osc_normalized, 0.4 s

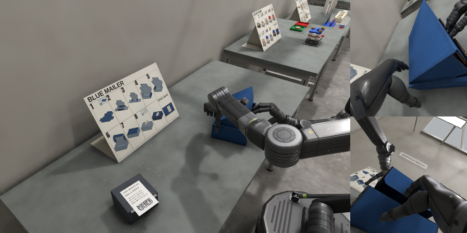R 437 2 886, 94 14 -31, 31 4 95, 59, tips 54 -19 115, 21 55 125, 4 54 125, -13 55 123, -30 50 110. L 583 111 867, 0 -1 -100, -44 90 -1, 96, tips 15 12 123, 20 -98 126, 4 -106 125, -12 -107 122, -28 -105 102. Base. Camera 344 977 1550, 37 -71 -60, -89 -46 1

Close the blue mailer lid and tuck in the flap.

[0.000, 0.000, 0.000, 0.000, 0.000, 0.000, -0.24, 0.000, 0.000, 0.000, 0.000, 0.000, 0.000, 0.000, 0.000, 0.000, 0.000, 0.000, 0.000, 0.000, 0.000, 0.000, -0.036, -0.016, 0.040, 0.000, 0.000, 0.000, -1.00, 0.000, 0.000, 0.000, -0.002, 0.008, -0.002, 0.000, 0.000, 0.000, 0.000, 0.000, 0.000, 0.000, 0.000, 0.000, 0.000, 0.000, 0.000]
